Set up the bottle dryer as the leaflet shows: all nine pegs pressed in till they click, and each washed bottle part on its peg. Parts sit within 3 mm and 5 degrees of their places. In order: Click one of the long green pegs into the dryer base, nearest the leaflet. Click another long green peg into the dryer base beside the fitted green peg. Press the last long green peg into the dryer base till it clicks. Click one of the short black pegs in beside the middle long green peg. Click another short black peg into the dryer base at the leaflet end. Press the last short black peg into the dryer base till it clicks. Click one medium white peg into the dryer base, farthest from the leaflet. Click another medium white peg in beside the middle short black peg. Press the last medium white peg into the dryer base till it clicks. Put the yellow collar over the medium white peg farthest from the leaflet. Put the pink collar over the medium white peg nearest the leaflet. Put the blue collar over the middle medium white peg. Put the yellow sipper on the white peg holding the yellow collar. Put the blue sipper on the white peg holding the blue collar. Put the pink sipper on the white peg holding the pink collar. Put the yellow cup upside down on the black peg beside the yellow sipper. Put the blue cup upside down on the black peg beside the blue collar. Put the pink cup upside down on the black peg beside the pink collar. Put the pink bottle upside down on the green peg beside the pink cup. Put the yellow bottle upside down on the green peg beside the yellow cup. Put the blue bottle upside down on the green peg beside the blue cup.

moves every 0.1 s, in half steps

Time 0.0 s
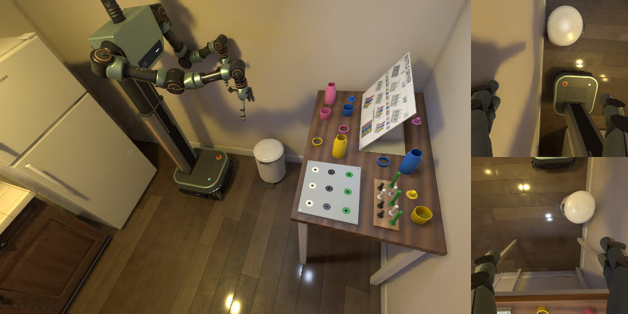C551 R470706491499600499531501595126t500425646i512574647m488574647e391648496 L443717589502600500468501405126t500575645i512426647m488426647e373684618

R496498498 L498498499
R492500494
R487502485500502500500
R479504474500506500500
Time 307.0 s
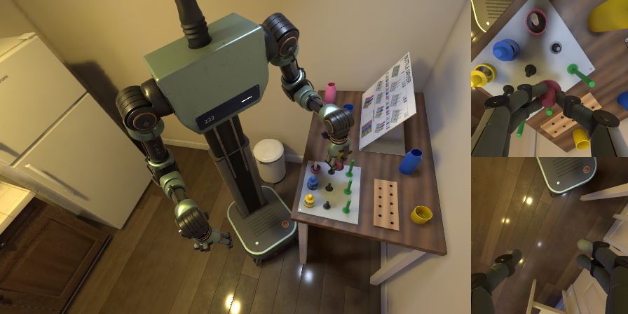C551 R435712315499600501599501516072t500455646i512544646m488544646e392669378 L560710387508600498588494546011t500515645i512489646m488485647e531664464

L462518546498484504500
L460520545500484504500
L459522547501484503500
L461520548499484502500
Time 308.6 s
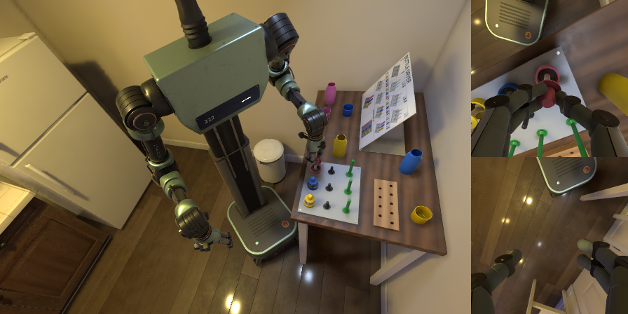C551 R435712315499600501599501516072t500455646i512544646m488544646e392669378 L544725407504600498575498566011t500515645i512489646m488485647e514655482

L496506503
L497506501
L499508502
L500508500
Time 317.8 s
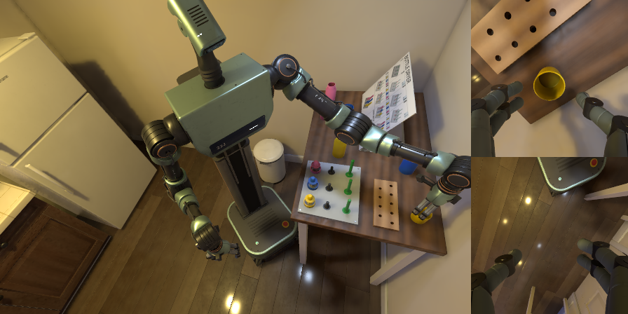C551 R436744315498600501599501516072t500455646i512544646m488544646e392701379 L627729340498600501585501552069t500544646i512457647m488458647e570669396

L499532502
L498538504
L497532501498500499500
L496528503
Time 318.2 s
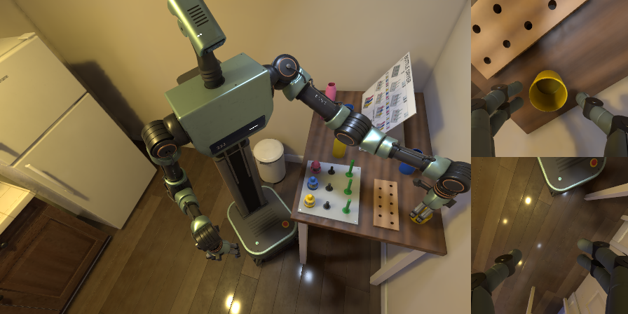C551 R436744315499600501599501516072t500455646i512544646m488544646e392702379 L627736340498600501585501552069t500544646i512457647m488458647e570669395

L498522504
L499514502
L498504499
L497500501
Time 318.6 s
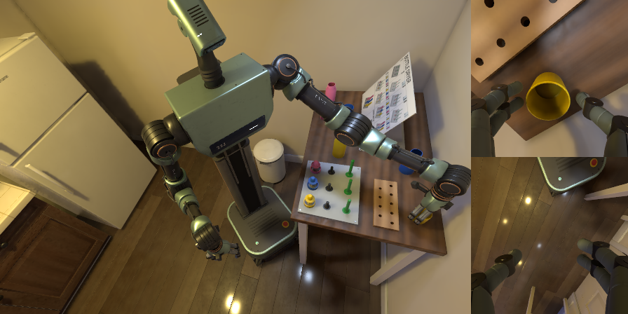C551 R436744315499600501599501516072t500455646i512544646m488544646e392701379 L627740340498600501585501552069t500544646i512457647m488458647e570669394

hold
hold
Lt500496500i500504500m500504500
Lt500495500i500505500m500505500
Lt500495500i500505500
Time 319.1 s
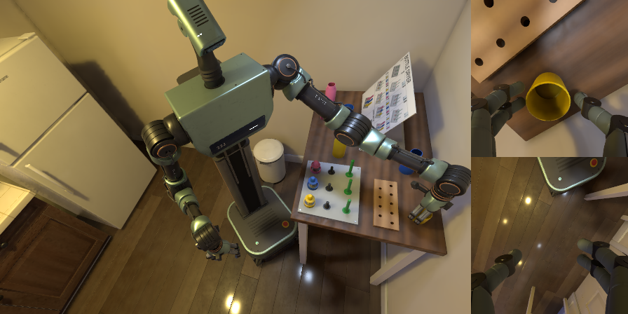C551 R436744315498600501599501516072t500455646i512544646m488544646e392701379 L627740340498600501585501552064t500541646i512460647m488460647e569669394

Lt500495500i500505500m500505500
Lt500495500i500505500m500505500
Lt500495500i500505500m500505500
Lt500495500i500505500m500505500
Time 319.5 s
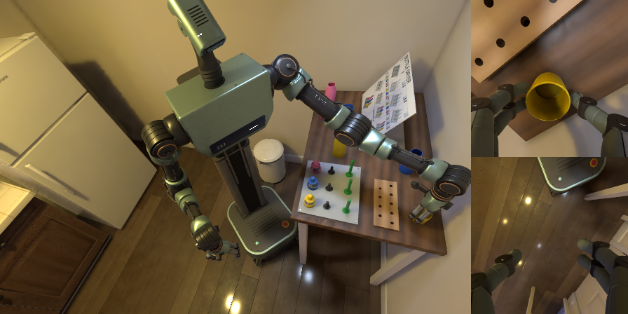C551 R436744315498600501599501516072t500455646i512544646m488544646e392702379 L627740340498600501585501552051t500535646i512466647m488466647e569669394

Lt500495500i500505500m500506500
Lt500495500i500505500m500506500
Lt500500499i500505500m500500499
Lt500495499i500503499m500504499
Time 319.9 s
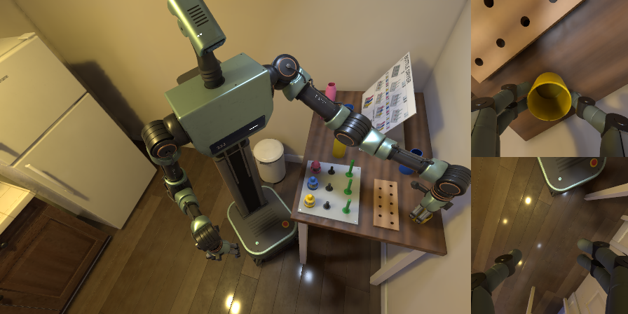C551 R436744315499600501599501516072t500455646i512544646m488544646e392701379 L627740340498600501585501552048t500534646i512470647m488468647e569669394

Lt500489497i500506498m500508498
Lt500484497i500509498m500511498
hold
Lt500486497i500510498m500511498
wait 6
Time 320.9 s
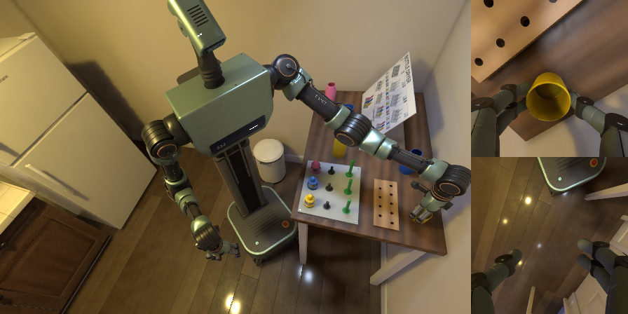C551 R436744315498600501599501516072t500455646i512544646m488544646e392701379 L627740340498600501585501552045t500531645i512469647m488469647e569669394

L496496503
hold
hold
hold
R497496501 L497494501
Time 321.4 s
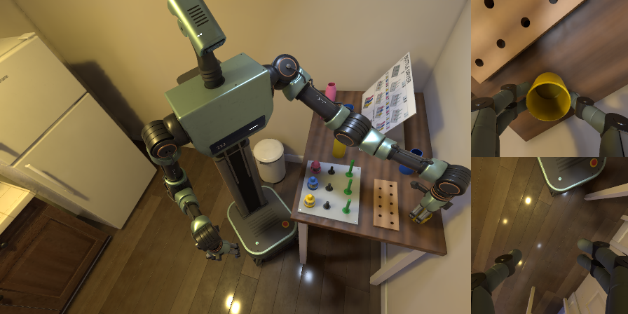C551 R436744315498600501599501516072t500455646i512544646m488544646e392701379 L627740340498600501585501552045t500531645i512469647m488469647e569669394

R497486501e502490496 L497484501e502484496
R497472501e504474497 L497470501e502468496
R499458502e504462497 L499456502e502456496
R499450502e502460496 L498448504e501456498
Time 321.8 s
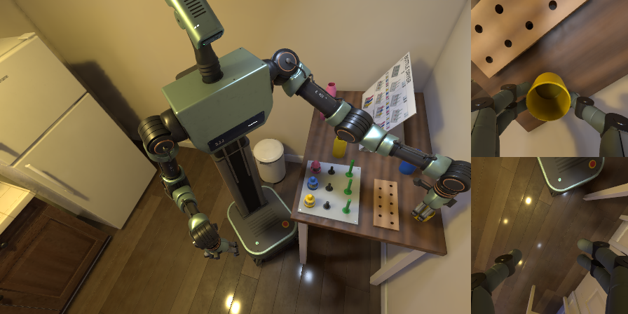C551 R436737315499600501599501516072t500455646i512544646m488544646e391697378 L627733340498600501585501552045t500531645i512469647m488469647e569664394

R499446502e501460494 L496444503e500458500
R497452501e500460496 L496450503e501456498
R497460501e501460498 L497458501e500454496
R497462501e503460499 L497458501e500454496
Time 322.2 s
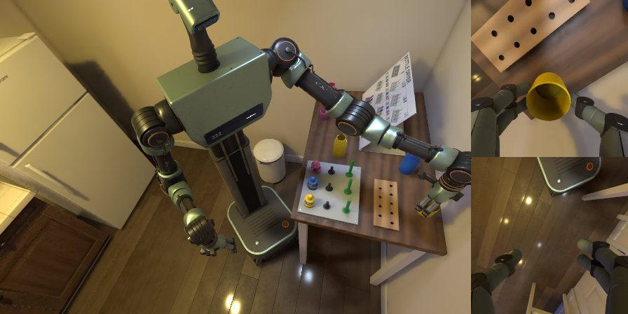C551 R436727315499600501599501516072t500455646i512544646m488544646e391687378 L627723340498600501585501552045t500531645i512469647m488469647e570655395

R497460501e503460499 L497458501e500454496
R499458502e503460499 L496458503e502456496
R499456502e503458499 L497454501e502454496
R497456501e502460496 L496454503e502454496
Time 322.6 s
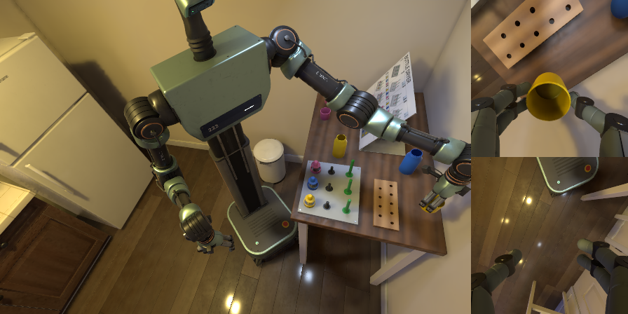C551 R436718315499600501599501516072t500455646i512544646m488544646e391678378 L627714340498600501585501552045t500531645i512469647m488469647e569646395

R497456501e501458498 L499454502e502454496
R497464501e503458499 L499462502e501452494
R499478502e505466503 L496476503e501458494
hold
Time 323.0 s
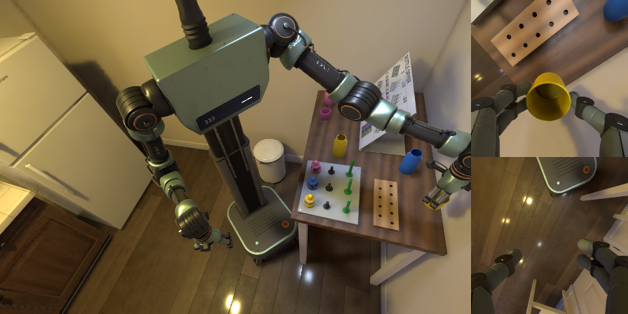C551 R436712315498600501599501516072t500455646i512544646m488544646e392669378 L627708340498600501585501552045t500531645i512469647m488469647e569637394

hold
hold
hold
R497498501
R499498502 L495496502
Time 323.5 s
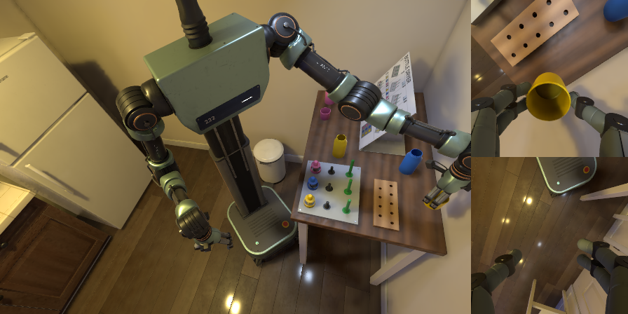C551 R436712315498600501599501516072t500455646i512544646m488544646e392669378 L627708340498600501585501552045t500531645i512469647m488469647e569637394

R506498505503502495500 L487498496496500503500
R516500508506506492500i500499500m500499500 L474498490495502506500
R523500511510508489500 L462500486493502510500
R531500513512510484500t500501500 L451502481489500513500
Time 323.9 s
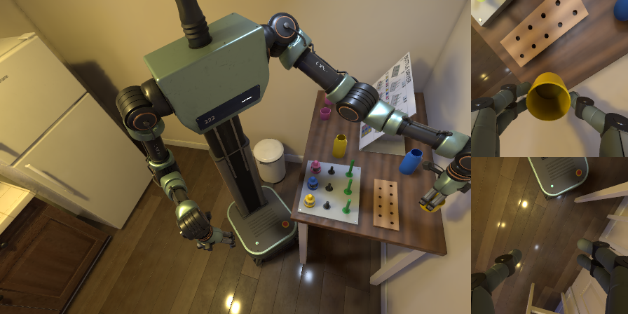C551 R439712316504600505599496512072t500455646i512544646m488544646e392669378 L622708338494600497586507551045t500531645i512469647m488469647e568639395

R540500517517514479500 L437502474486500515500
R548500521518516476500 L425502471483502516500
R548498521520518476500 L424502470482502518500
R546494520522518477500 L424500474484502519500
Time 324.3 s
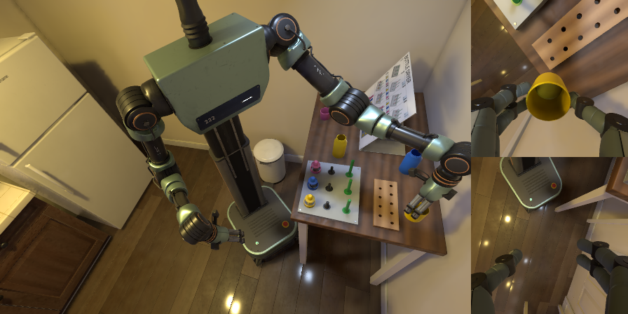C551 R450712320521596517598479499071t500455646i512544646m488544646e393670376 L607709331482597486584522549045t500531645i512469647m488469647e564646399

R545490517521516479500 L425498477484502519500
R544488515521516479500 L424498479483502521500
R542486514523518480500 L421494480485502522500
R538482514525516481500 L422492482486502520500
